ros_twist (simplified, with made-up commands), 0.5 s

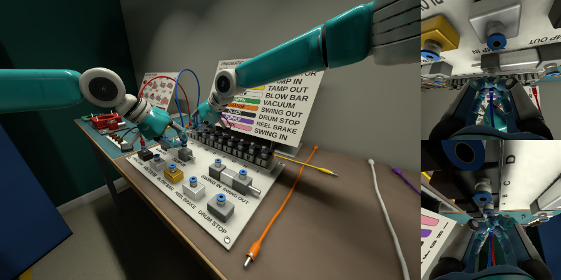R 666 41 73, 49 46 -74, -11 88 47, 0, tips 0 1 118, 7 0 122, 0 14 122, -13 0 121. L 537 88 70, 38 -55 -74, 29 83 -47, 4, tips 0 6 122, 2 0 120, 0 -12 121, -14 0 122. Base. Head 0 25. Camera 164 0 250, 91 0 -42, 0 -100 0

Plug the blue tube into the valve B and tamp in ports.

right_twist: {linear: {x: 0.003, y: 0.000, z: 0.027}, angular: {x: 0.00, y: 0.00, z: 0.00}}
right_gripper: {position: 0.000}
right_thumb: {thumb_x: 0.000, thumb_y: 0.000, thumb_z: 0.000}
right_index: {index_x: 0.000, index_y: 0.000, index_z: 0.000}
right_middle: {middle_x: 0.000, middle_y: 0.000, middle_z: 0.000}
right_ring: {ring_x: 0.000, ring_y: 0.000, ring_z: 0.000}
left_twist: {linear: {x: 0.002, y: -0.002, z: 0.028}, angular: {x: 0.00, y: 0.00, z: 0.00}}
left_gripper: {position: 0.000}
left_thumb: {thumb_x: 0.000, thumb_y: 0.000, thumb_z: 0.000}
left_index: {index_x: 0.000, index_y: 0.000, index_z: 0.000}
left_middle: {middle_x: 0.000, middle_y: 0.000, middle_z: 0.000}
left_ring: {ring_x: 0.000, ring_y: 0.000, ring_z: 0.000}
cmd_vel: {linear: {x: 0.000, y: 0.000}, angular: {z: 0.000}}
head: {pan: 0.00, tilt: 0.00}
